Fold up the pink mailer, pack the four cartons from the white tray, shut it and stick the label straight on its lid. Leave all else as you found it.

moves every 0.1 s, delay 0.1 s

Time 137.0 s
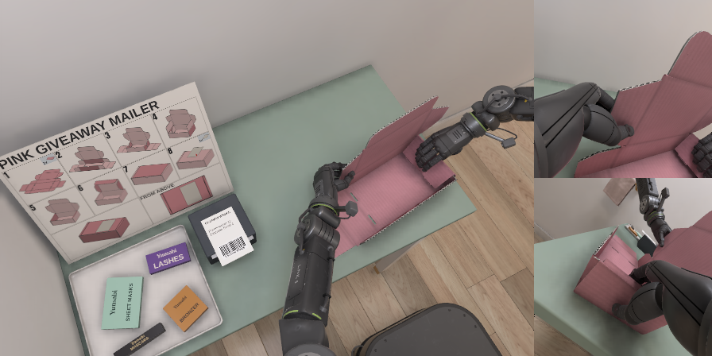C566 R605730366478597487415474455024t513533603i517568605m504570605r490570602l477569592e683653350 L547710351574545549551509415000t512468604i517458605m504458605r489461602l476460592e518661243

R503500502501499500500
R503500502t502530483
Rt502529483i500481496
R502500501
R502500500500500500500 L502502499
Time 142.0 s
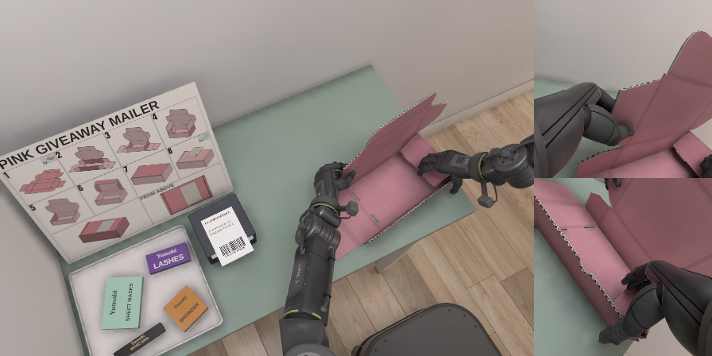C566 R603726352501600499420501560072t512497604i517581605m504582606r489589602l477582589e675630352 L548710351575545549551509415000t513468604i517457605m504458605r489461601l476460592e518662243

R497500506e503506501
R497500507500499500500e504506501
R498500507r501500500e504506501
R499501506e503507500
R498500505e504507501
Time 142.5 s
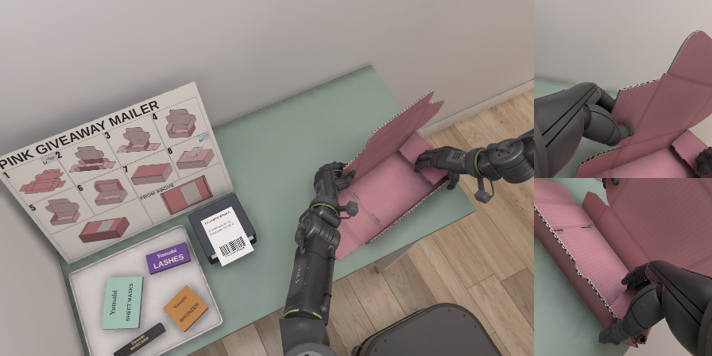C566 R602726355501600499419501559072t512497604i517581605m504582606r490589602l477582589e676632352 L548710351575545549551509415000t513468604i517457605m504458605r489462601l476460592e519661243

R498500505r499500500e503505500
R498499505e502506501 Lt499474487r502504498
R499501505e502506501
R500500504r499501500e502507500
R502501503t501501500e503508500
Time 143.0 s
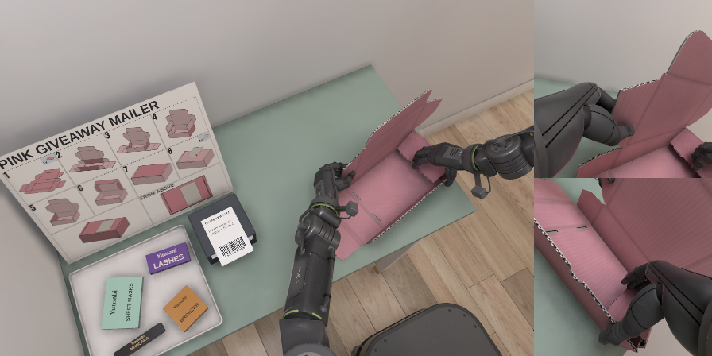C566 R601726357501600499419501559072t512497604i517581605m504582606r490589602l477582589e678634352 L548710351575545549551509415000t513468604i517457605m504458605r490461601l476460592e519662243

R503502502499500499500e504506500
R504502502e504508500
R504502503e505508500
R504502502r499499500l499499501e505508500
R504501502e503506500
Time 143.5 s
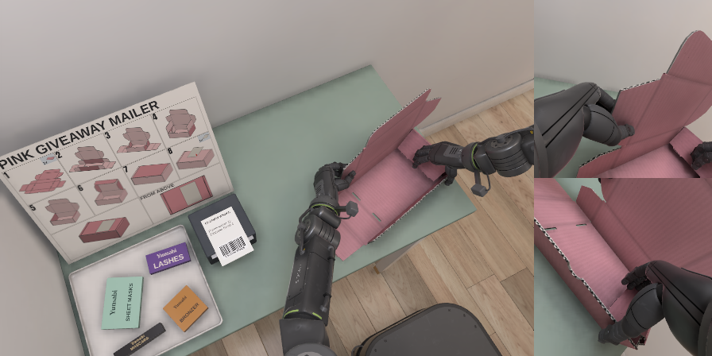C566 R601726358502600498419503559072t513497604i517581605m504582606r490590602l478583588e680637352 L548710351575545549551509415000t513468604i517457605m504458605r490461601l476460592e519661243

R503501501l498497501
Rt499500500r499499500
Rl497498501
Rl496499501
Rt500501500i500496500m500498499r500496500l497495502
R503501499i500494500m500496500r500491500
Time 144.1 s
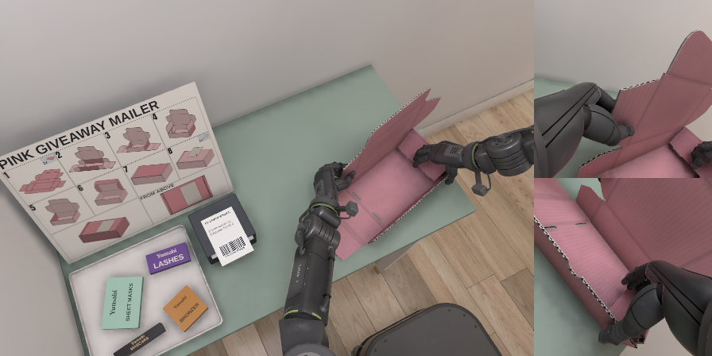C566 R602727358502600499419502558072t513497604i517581605m504582605r489589602l479582589e681638352 L548710351575545549551509415000t513468604i517457605m504458605r490461601l476460592e519662243

R504501499m500495500r500487500l498496502
R504502498t500509501i500496500m500498500r500488500l498496502 Lr500503498
Rt501527499i500488500m500494499r500494500
R504501498t502542493i500480499m500490499r500493500l498493502
R504501499t502533494i500485499l498493502
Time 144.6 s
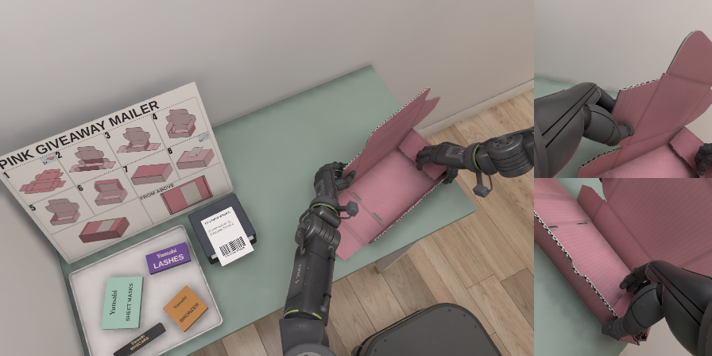C566 R602727358502600499419502558047t513512605i517568605m504574605r490577602l479580590e682638352 L548710351575545549551509415000t513468604i517457605m504458605r489462601l476460592e519662243

Rt502521493i500486497m500487499r500494500l498492501
Rt500504499i500492499m500488500r500491500l499490501
Rt500497501i500497500r500486500l499486501
Rt499494502r500484500l499484500
Rt499485504i500508502m499504501r499494501l498492501
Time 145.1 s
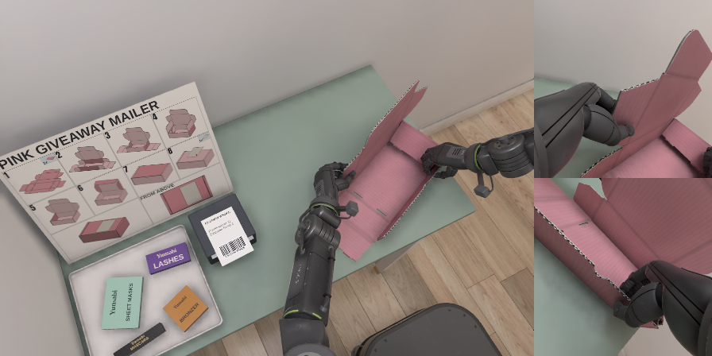C566 R603727358502600498419503559009t514533601i517552604m504557604r490561602l478564592e682638352 L548710351575545549551509415000t513468604i517457605m504458605r489462601l476460592e519662243

Ri500509502m499506501r500503500l498506501
Rt500485502i500512501m500508501r500510500l498510500 Lr501502500
Rt500485500i500513500m500511500r500511500l498515499
Rt500485500i500513500m500512500r500513500l499515497
Ri500509500r500510500l499511497
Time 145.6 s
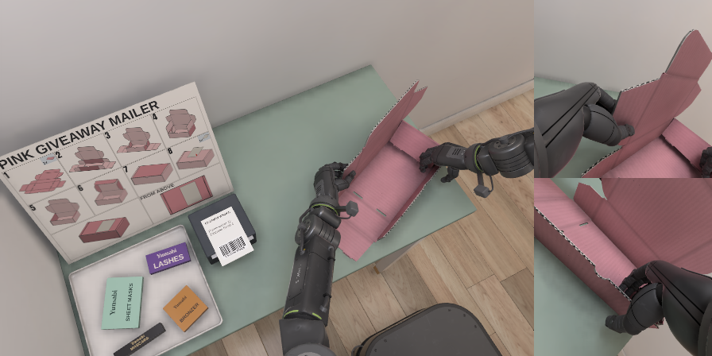C566 R603727358502600498419503559044t513512604i517568605m503569605r489567602l477572592e682638352 L548710351575545549551509415000t513468604i517457605m504458605r490462602l476460592e519662243

Rl500506498
Rr500503500l500499500
Rr500502500l500497501
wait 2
Rr499501500
hold
R499499496500499500500
R496497492501497501500
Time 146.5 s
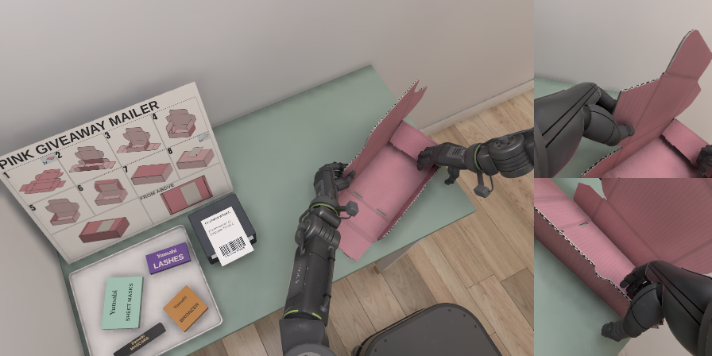C566 R603727358502600498419503559058t513504604i518575605m503575605r490576602l477577591e682638352 L548710351575545549551509415000t513468604i517457605m504458605r490462602l476460592e519662243

R493496489501496502500
R492495487501495502500
R497497487501496502500
R503498488r500499500
R509500488
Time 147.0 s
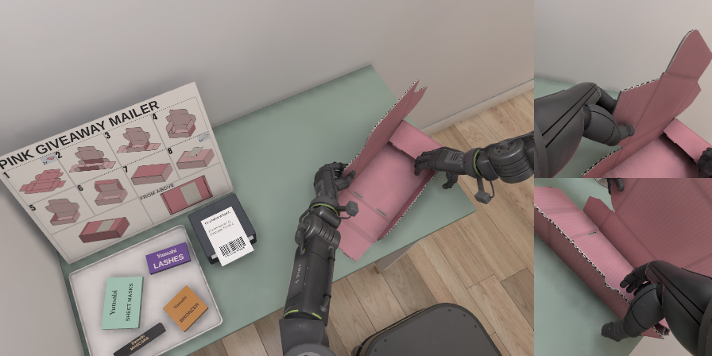C566 R600726353500600500416500554058t513504604i518575605m503575605r489576602l477577591e682639352 L548710351575545549551509415000t513468604i517457605m504458605r490462602l476460592e519662243

R511500488
R510501486500503500500l499502500
R507501483500506500500l500499501
R503501480500508500500e494508499
R500500480500509500500
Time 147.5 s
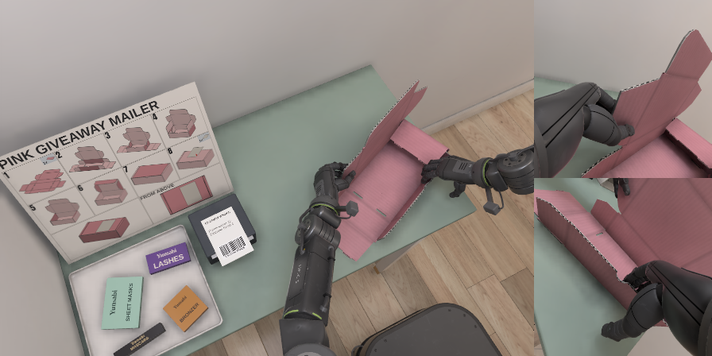C566 R604726348499600500417499556059t513504604i518575605m503575605r489575602l476579590e685642352 L548710351575545549551509415000t513468604i517457605m504458605r490462602l476460592e519662243

R498500479499510500500
R497500480499510500500 Lt498474487r501503498
R496500482500509500500
R497500484500508500500
R497500487500507500500
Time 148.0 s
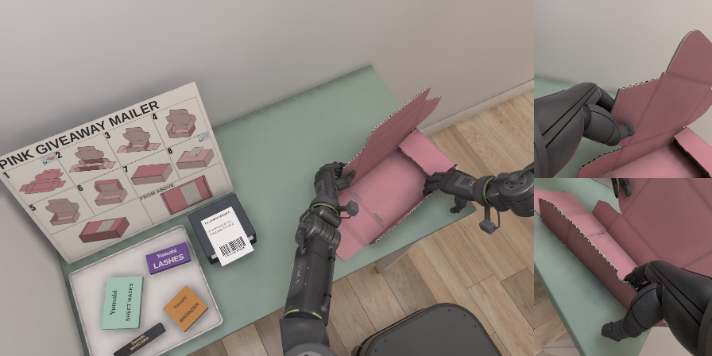C566 R603726340499600500425499567059t513504604i518575605m503575605r489575602l477577591e681646352 L548710351575545549551509415000t513468604i517457605m504458605r490461602l476460592e519662243

R498500490500505500500
R496498499500503500500i500499500
R494496511
R493496514500501500500
hold
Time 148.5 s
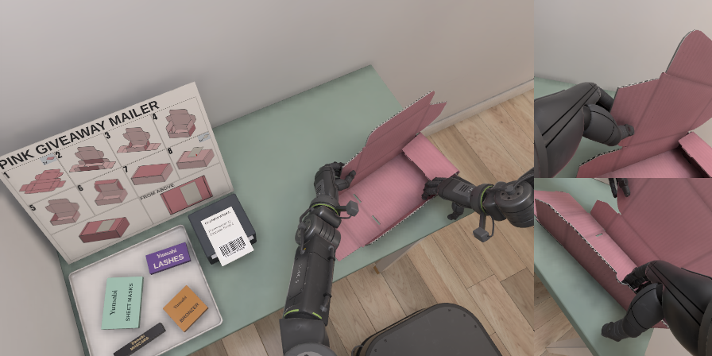C566 R601725337499600500431499573058t513504604i517575605m503575605r489575602l477576591e678648351 L548710351575545549551509415000t513468604i517457605m504458605r490461602l476460592e519662243

R499499503l500501500
hold
hold
R500498505503498499500t500499500i500501500m500501500r500501500e497494501
R500497510507496498500t500493500i500507500m500507500r500506500l499506498e495492501
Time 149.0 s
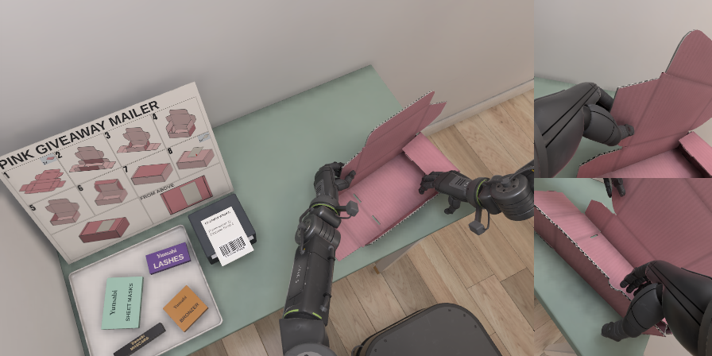C566 R600725340499600500432499573058t513504604i517575605m503575605r489575602l477576591e678647351 L548710351575545549551509415000t513468604i517457605m504458605r490461602l476460592e519662243

R499496514509494498500t500488500i500510500m500512500r500512500l500507497
R499496515510494498500t500489499m500511500r500511500l500507497
R499498517511493498500i500506499l500507497
R499500519513493499500
R498502520514493499500
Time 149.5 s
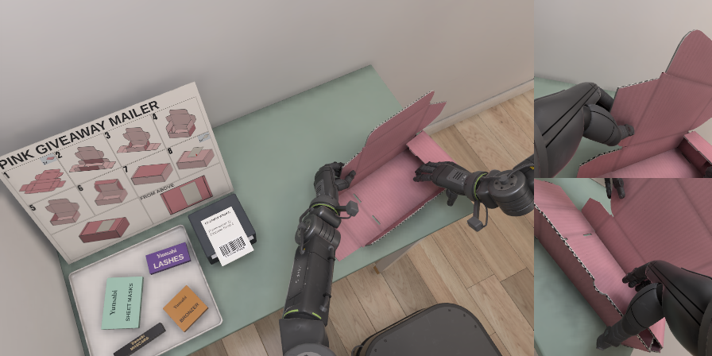C566 R599724347502599515425492566081t512491604i518586605m503588605r489588602l477585588e676644352 L548710351575545549551509415000t513468604i517457605m504458605r490461602l476460592e518662243

R498504519514494498500l499502499
R499506513509497494500e485499498
R500508507504500489500
R501510503501503485500
R500510501499504484500t500502501
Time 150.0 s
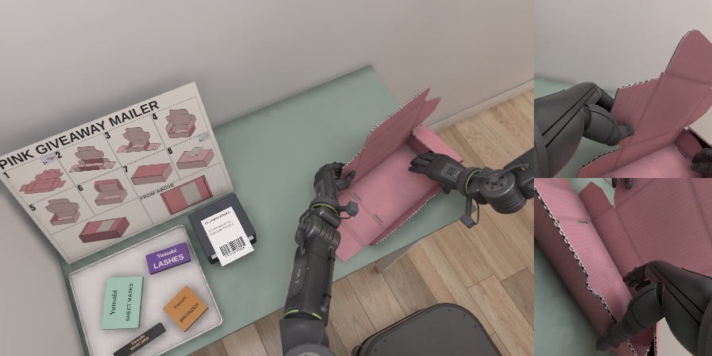C566 R599726353509595529421490560081t512490603i518587605m503588605r489588602l476587586e672644351 L548710351575545549551509415000t513468604i517457605m504458605r490461602l476460592e518662243

R500510500499504485500
R498509499498504487500
R497509499498504488500e479508493
R497509499498505488500t501502501e483513493
R497509499498504491500e488513494
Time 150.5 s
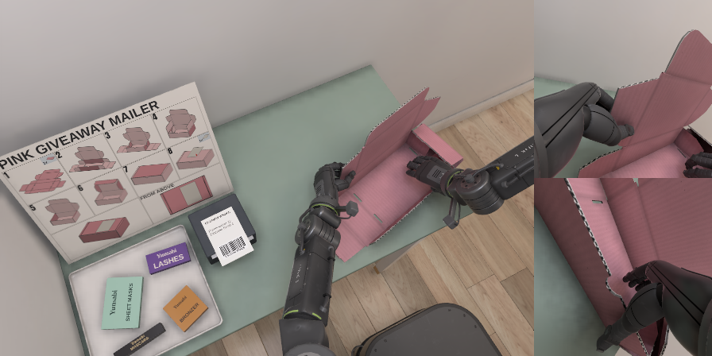C566 R599730354531592525425508565081t511490603i518587605m503588605r489588602l476587586e662644349 L548710351575545549551509415000t513468604i517457605m504458605r490461602l476460592e518662243

R498509499497503494500
R499506500498502497500
hold
hold
Rt501501500
